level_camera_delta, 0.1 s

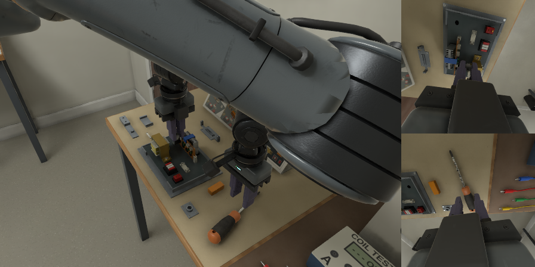R 96 534 429, 0 100 0, 62 0 -78, 30. L -68 521 640, 0 100 -1, -84 0 -54, 15. Base. Camera 630, 0 63 78, 100 0 0

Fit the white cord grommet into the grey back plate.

R500500500 L530500484500500500486 B500500500
